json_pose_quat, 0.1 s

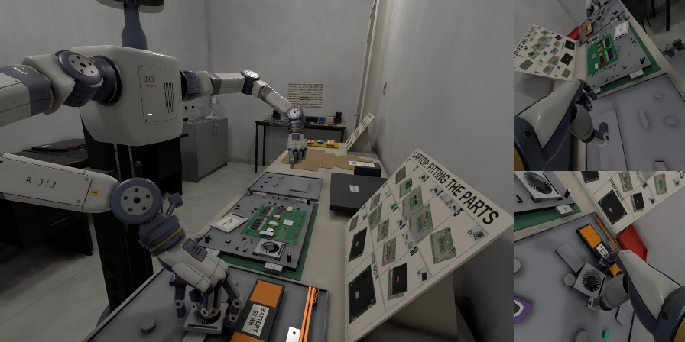R 502 -375 16, 3 -14 -99, 96 26 -1, 66, tips 15 6 125, 24 88 125, 6 88 125, -10 40 66, -21 39 60. L 495 323 91, 0 0 -100, -27 96 0, 34, tips 15 -13 109, 15 -80 110, 6 -44 75, -10 -40 66, -21 -39 60. Base. Camera 693 -665 380, -32 90 -30, 94 34 3
{"right": {"position": [0.502, -0.375, 0.016], "rotation": [0.055, 0.605, 0.793, -0.047], "gripper": 0.066, "thumb": [0.015, 0.006, 0.125], "index": [0.024, 0.088, 0.125], "middle": [0.006, 0.088, 0.125], "ring": [-0.010, 0.040, 0.066], "little": [-0.021, 0.039, 0.060]}, "left": {"position": [0.495, 0.323, 0.091], "rotation": [0.000, 0.138, -0.990, 0.000], "gripper": 0.034, "thumb": [0.015, -0.013, 0.109], "index": [0.015, -0.080, 0.110], "middle": [0.006, -0.044, 0.075], "ring": [-0.010, -0.040, 0.066], "little": [-0.021, -0.039, 0.060]}, "base": [0.000, 0.000, 0.000]}

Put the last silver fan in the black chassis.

{"right": {"position": [0.503, -0.376, 0.013], "gripper": 0.067, "index": [0.024, 0.088, 0.126]}, "left": {"gripper": 0.033}}
